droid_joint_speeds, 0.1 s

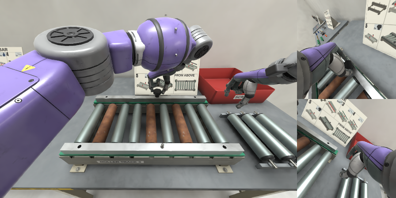R joints 133 81 -84 120 -104 73 -140, 500 -325 964, 0 0 -100, 100 1 0, 35, tips 15 12 124, 14 81 125, 6 44 74, -10 40 66. L joints 137 -9 -97 58 78 -116 131, 575 -40 954, 0 0 -100, -32 -95 0, 21, tips 15 -22 124, 15 -71 125, 7 -45 63, -10 -43 56. Torso joints 311. Base. Head 0 39. Camera 202 0 1204, 78 0 -63, 0 -100 0

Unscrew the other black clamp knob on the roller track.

[0.00, 0.00, 0.00, 0.00, 0.00, 0.00, 0.00, 0.63, 0.000, 0.000, 0.000, 0.000, 0.000, 0.000, 0.000, 0.000, 0.000, 0.000, 0.000, 0.000, 0.00, 0.00, 0.00, 0.00, 0.00, 0.00, 0.00, 0.74, -0.002, 0.039, 0.002, -0.001, -0.042, 0.002, 0.000, 0.000, 0.000, 0.000, 0.000, 0.000, 0.000, 0.000, 0.000, 0.00, 0.00, 0.00]
